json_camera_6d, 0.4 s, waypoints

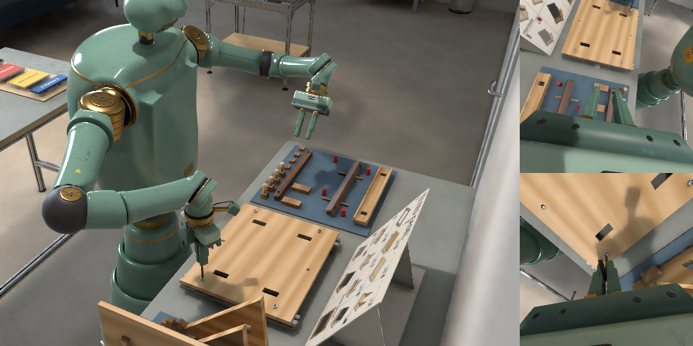R -141 210 1329, -2 82 57, 58 47 -66, 4. L 129 -116 1622, -29 96 -5, -91 -25 33, 24. Base. Camera 1037, 2 -82 -56
{"right": {"position": [-0.141, 0.210, 1.329], "rotation": [0.813, -0.319, 0.488, 0.582, 0.470, -0.663], "gripper": 0.004}, "left": {"position": [0.129, -0.116, 1.622], "rotation": [-0.306, -0.143, -0.941, -0.908, -0.255, 0.334], "gripper": 0.024}, "base": [0.000, 0.000, 0.000]}

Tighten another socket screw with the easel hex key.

{"right": {"position": [-0.141, 0.212, 1.331], "rotation": [0.812, -0.320, 0.488, 0.583, 0.470, -0.663], "gripper": 0.000}, "left": {"position": [0.129, -0.116, 1.622], "rotation": [-0.306, -0.143, -0.941, -0.908, -0.255, 0.334], "gripper": 0.024}, "base": [0.000, 0.000, 0.000]}
